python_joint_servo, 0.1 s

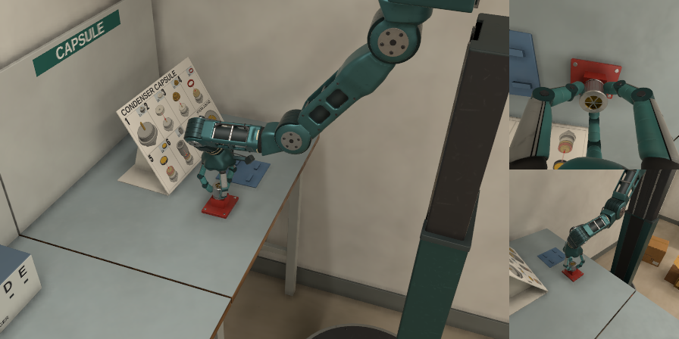R joints -7 30 58 -37 -104 -68, 516 -11 65, 1 0 -100, 31 95 0, 35, tips 0 -26 153, 22 13 152, -23 13 152. Torso joints 836. Base. Camera -87 1129 1056, 32 -75 -58, -92 -40 0
arm.servo_j([-0.124, 0.522, 1.005, -0.646, -1.811, -1.191])
arm.gripper.move(0.035)
arm.move_thumb(0.000, -0.026, 0.153)
arm.move_index(0.022, 0.013, 0.152)
arm.move_middle(-0.023, 0.013, 0.152)
torso.move(0.836)
base.move(0.000, 0.000, 0.000)

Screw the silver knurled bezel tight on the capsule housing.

arm.servo_j([-0.078, 0.658, 0.755, -0.456, -1.947, -0.740])
arm.gripper.move(0.020)
arm.move_thumb(0.000, -0.012, 0.147)
arm.move_index(0.008, 0.004, 0.145)
arm.move_middle(-0.009, 0.004, 0.145)
